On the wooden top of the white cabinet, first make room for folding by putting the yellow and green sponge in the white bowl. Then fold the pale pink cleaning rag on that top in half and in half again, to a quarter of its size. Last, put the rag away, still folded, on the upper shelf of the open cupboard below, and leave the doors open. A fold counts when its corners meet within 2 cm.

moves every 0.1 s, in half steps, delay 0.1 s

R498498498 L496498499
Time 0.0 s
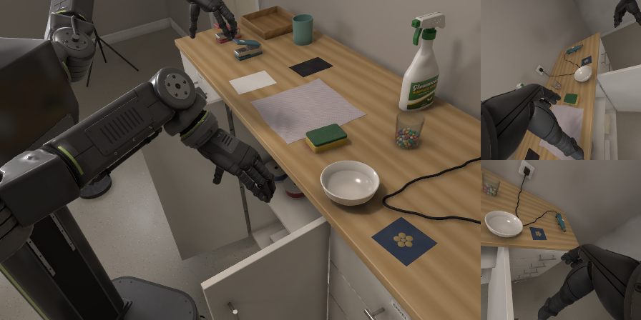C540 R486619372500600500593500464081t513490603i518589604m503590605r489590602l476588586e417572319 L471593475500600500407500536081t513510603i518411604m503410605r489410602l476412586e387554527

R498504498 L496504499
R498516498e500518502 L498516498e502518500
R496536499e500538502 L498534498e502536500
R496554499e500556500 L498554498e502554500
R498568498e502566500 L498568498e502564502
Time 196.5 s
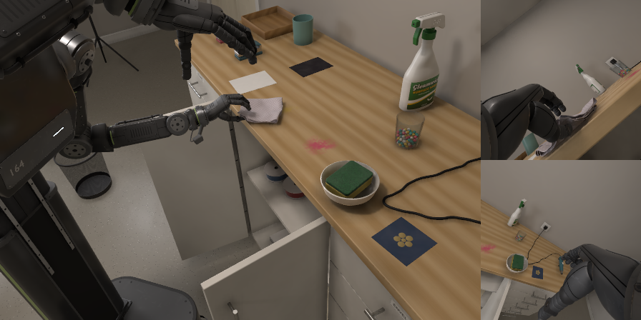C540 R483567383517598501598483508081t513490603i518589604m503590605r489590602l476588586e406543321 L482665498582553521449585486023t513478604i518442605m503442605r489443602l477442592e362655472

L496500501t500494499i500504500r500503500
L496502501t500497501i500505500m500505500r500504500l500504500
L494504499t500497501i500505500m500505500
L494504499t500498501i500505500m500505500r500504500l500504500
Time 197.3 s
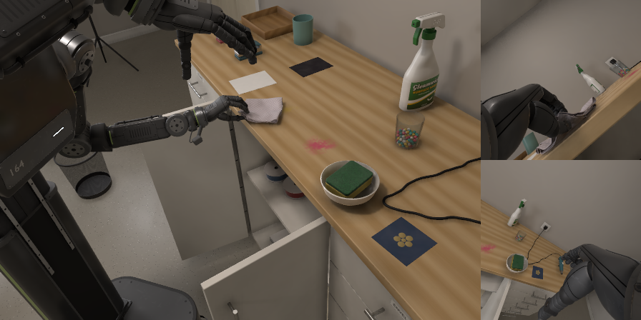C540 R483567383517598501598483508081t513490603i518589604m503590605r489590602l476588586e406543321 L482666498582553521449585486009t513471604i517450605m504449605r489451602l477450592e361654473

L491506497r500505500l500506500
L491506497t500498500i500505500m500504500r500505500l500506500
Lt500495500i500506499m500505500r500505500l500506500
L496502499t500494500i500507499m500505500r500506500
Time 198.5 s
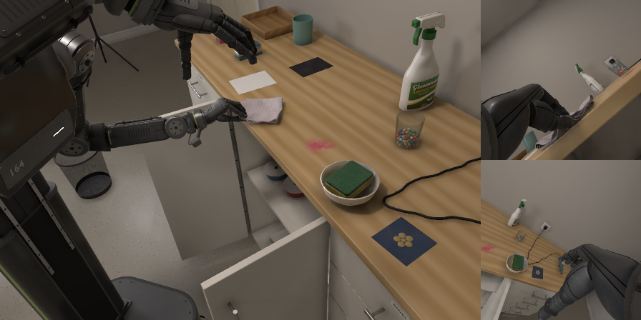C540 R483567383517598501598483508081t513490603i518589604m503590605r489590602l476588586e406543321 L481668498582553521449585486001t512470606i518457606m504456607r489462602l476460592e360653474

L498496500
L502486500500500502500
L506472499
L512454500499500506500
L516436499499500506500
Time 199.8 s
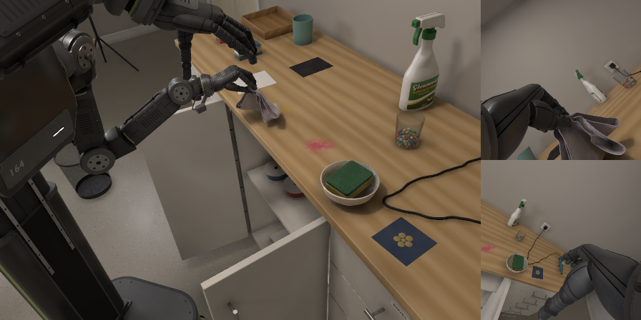C540 R483567383517598501598483508081t513490603i518589604m503590605r489590602l476588586e406543321 L491641494576563517438578486001t512470606i517457606m503456607r489462602l476460592e378661461

L520450393497504509500e537504493
L515464378497504507500e526502487
L512474370497504507500e522502486
L507480367499504506500e523502490
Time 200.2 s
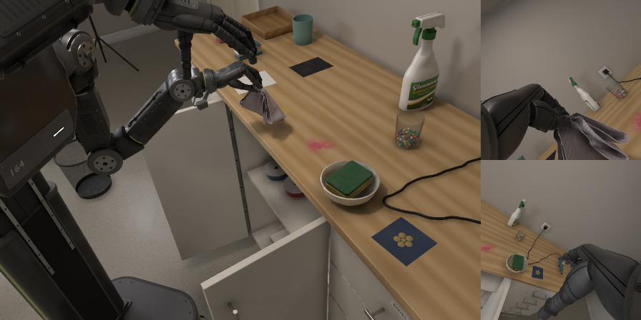C540 R483567383517598501598483508081t513490603i518589604m503590605r489590602l476588586e406543321 L495634478573567515435574487001t512470606i517457606m503456607r489462602l476460592e385661460

L499488366499504508500e517500495
L491500368499504508500e510500500
L478516376499506504500e490498504
L466532386498506502500e471498507
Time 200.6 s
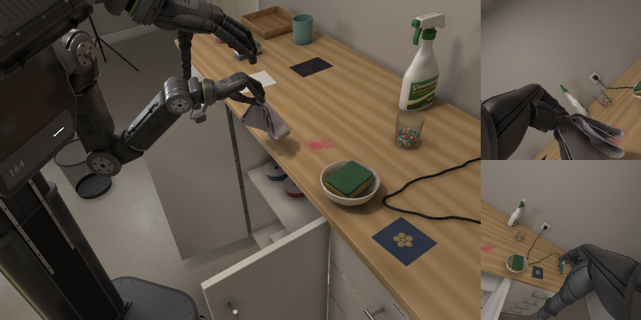C540 R483567383517598501598483508081t513490603i518589604m503590605r489590602l476588586e406543321 L495633456570570514431571487001t512470606i517457606m503456607r489462602l476460592e387661458

L454550398498508500500e450496515
L447560408e441492522
L445564420500508500500e445490532
L447562430e456490538
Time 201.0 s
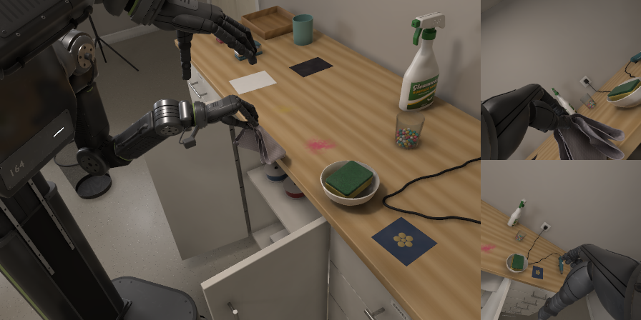C540 R483567382517598502598483508081t513490603i518589604m503590605r489590602l476588586e406543321 L489640442570570512431571489001t512470606i517457606m503456607r489462602l476460592e381661459

L456552445e473492541
L465542459e488494539
L477526476
L488514488498502500500
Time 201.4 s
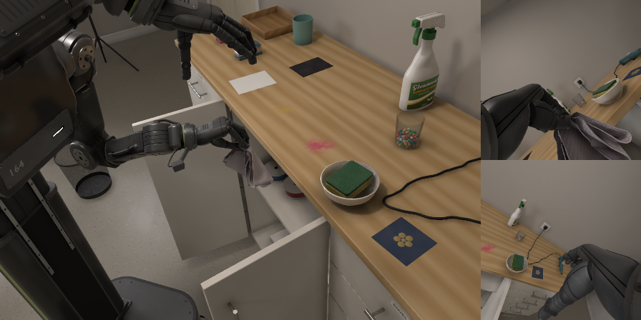C540 R483567382517598502598483508081t513490603i518589604m503590605r489590602l476588586e406543321 L482648434571570511431571490001t512470606i517457606m503456607r489462602l476460592e375660466

hold
hold
L498498498500502502500
hold
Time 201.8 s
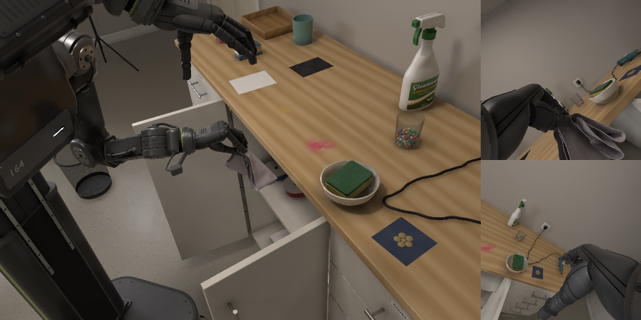C540 R483567382517598502598483508081t513490603i518589604m503590605r489590602l476588586e406543321 L482649433570570510430571490001t512470606i517457606m503456607r489462602l476460592e375659467

hold
hold
hold
hold
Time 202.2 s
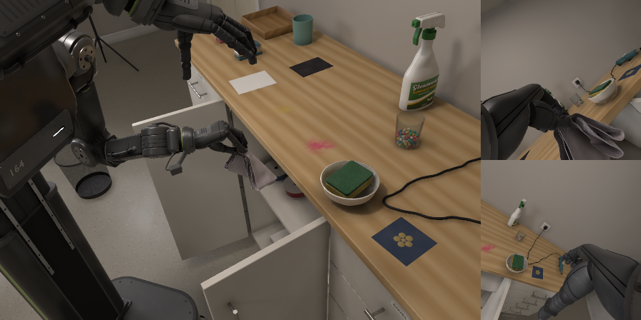C540 R483567382517598502598483508081t513490603i518589604m503590605r489590602l476588586e406543321 L482649433570571509430571491001t512470606i517457606m503456607r489462602l476460592e376660467

hold
hold
hold
hold
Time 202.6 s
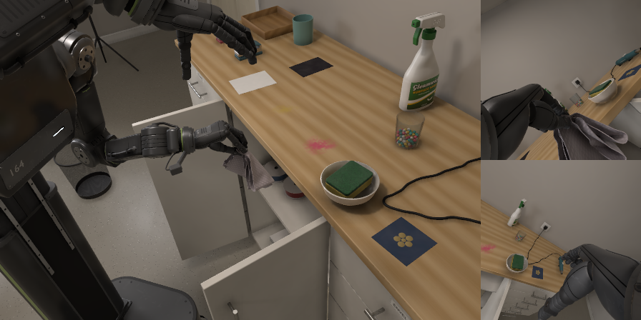C540 R483567382517598502598483508081t513490603i518589604m503590605r489590602l476588586e406543321 L482649433570571509430571491001t512470606i517457606m503456607r489462602l476460592e376660467

hold
hold
hold
hold
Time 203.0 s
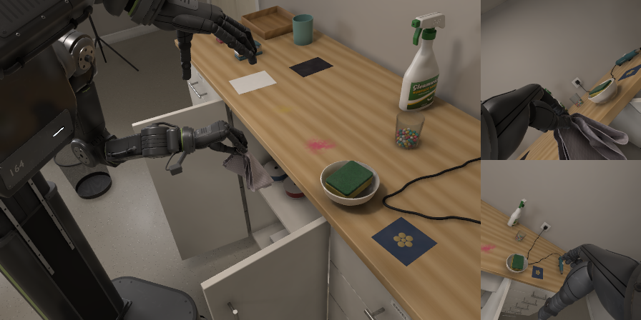C540 R483567382517598502598483508081t513490603i518589604m503590605r489590602l476588586e406543321 L482649433570571509430571491001t512470606i517457606m503456607r489462602l476460592e376660467

L498500500
R498504500 L498504500
R498512500e500512500 L498512500e500514500
R498522500e500524500 L496522501e500524500
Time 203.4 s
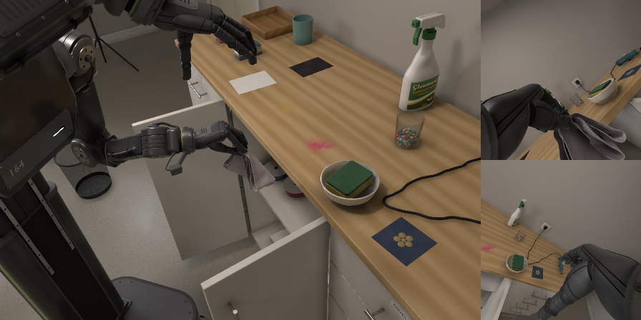C540 R483568383517598502598483508081t513490603i518589604m503590605r489590602l476588586e406543321 L482649433570571509430571491001t512470606i517457606m503456607r489462602l476460592e375660467

R496532501e500536502 L496534501e502538500
R496542501e500546500 L498542500e502548500
R496554501e500554500 L498554500e502554500
R498564500e502560498 L498562500e500558500
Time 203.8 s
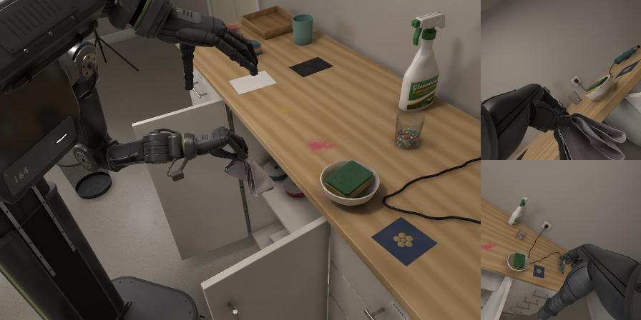C540 R483573383517598502598483508081t513490603i518589604m503590605r489590602l476588586e406547321 L482654433570571509430571491001t512470606i517457606m503456607r489462602l476460592e375664467

R498570500e502564498 L498570500e496558501
R498566500e502564498 L498566500e498558500
R498562500e502562500 L498562500e500558498
R498558500e500560500 L498558500e500560498
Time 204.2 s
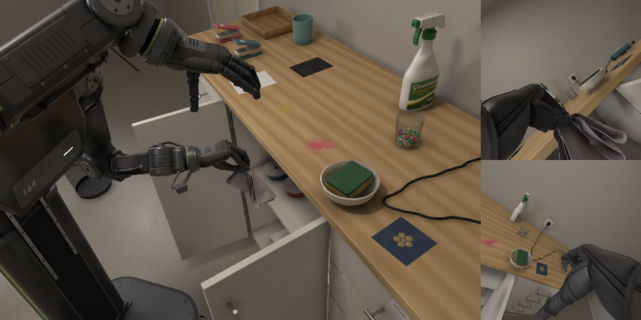C540 R483583383517598502598482508081t513490603i518589604m503590605r489590602l476588586e406556321 L482664433570571509430571491001t512470606i517457606m503456607r489462602l476460592e375672467

R498560500e500562500 L498560500e500560498
R496558501e500562500 L498558500e502560500
R496560501e500562500 L498560500e502560500
R496558499e500560500 L498558500e502560500
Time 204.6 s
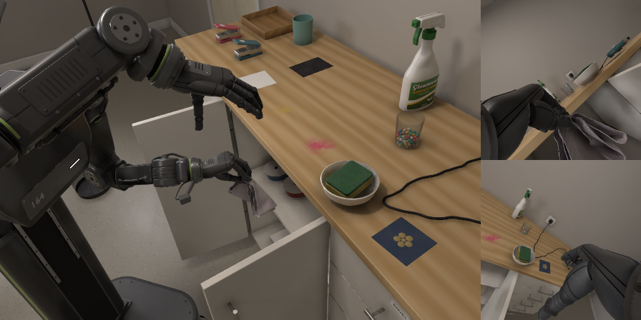C540 R483592383517598502598483508081t513490603i518589604m503590605r489590602l476588586e406565321 L482673433570571509430571491001t512470606i517457606m503456607r489462602l476460592e375681467

R498560498e500562500 L498560500e502560500
R498558500e500560500 L498558500e502560500
R498556500e500560502 L498556500e502560500
R498558500e502560500 L498558500e502560500
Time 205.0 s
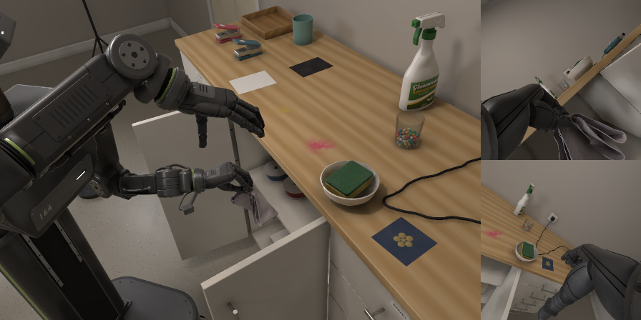C540 R483602382517598502598483508081t513490603i518589604m503590605r489590602l476588586e406577321 L482684433570571509430571491001t512470606i517457606m503456607r489462602l476460592e375692467

R498558500e502560500 L498558500e502560500
R498558500e502560500 L498558500e502560500
R498556500e500560500 L498556500e502560500
R498558500e500560500 L498558500e502560500
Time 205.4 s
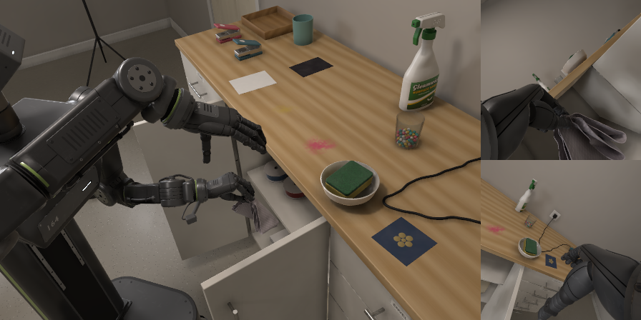C540 R483610382517598502598483508081t513490603i518589604m503590605r489590602l476588586e406583321 L482691433570571509430571491001t512470606i517457606m503456607r489462602l476460592e375699467

R496556501e500560500 L498556500e502560500
R496560501e500560500 L498560500e502560500
R498560500e500562500 L498560500e500560498
R498560500e502562500 L498560498e500560498
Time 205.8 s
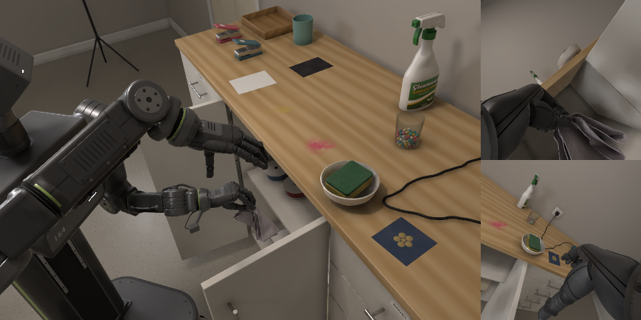C540 R482619383517598502598483508081t513490603i518589604m503590605r489590602l476588586e406592321 L482700433570571509430571491001t512470606i517457606m503456607r489462602l476460592e375708467

R498556500e502560500 L498556500e502560498
R498556500e500560500 L498556500e502560500
R498558500e500560500 L498556500e502560500
R498558500e500560500 L498558500e502560500
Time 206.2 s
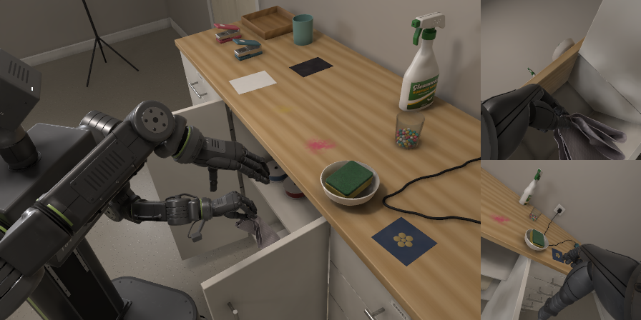C540 R483629383517598502598483508081t513490603i518589604m503590605r489590602l476588586e406603321 L482710433570571509430571491001t512470606i517457606m503456607r489462602l476460592e375719467

R498558500e500560500 L498558500e502560500
R498558500e500560500 L500558500e502560500
R498558500e500560500 L500558500e502560500
R498556500e500560500 L500558500e502560500
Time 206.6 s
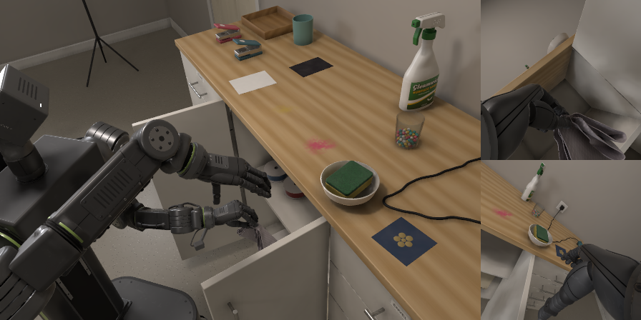C540 R483637383517598502598483508081t513490603i518589604m503590605r489590602l476588586e406610321 L482718433570571509430571491001t512470606i517457606m503456607r489462602l476460592e375726467

R498554500e500560500 L498554500e504560499
R498546500e500556502 L498546500e506562499
R496536501e498546502 L498536500e506552499
R496524501e500532502 L498524500e506536499
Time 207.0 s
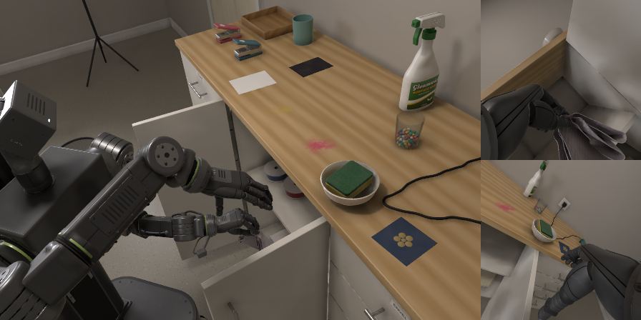C540 R483645382517598502598483508081t513490603i518589604m503590605r489590602l476588586e406621321 L482727433570571509430571491001t512470606i517457606m503456607r489462602l476460592e375737467

R496514501 L498514500e504520499
Le502508500
hold
hold
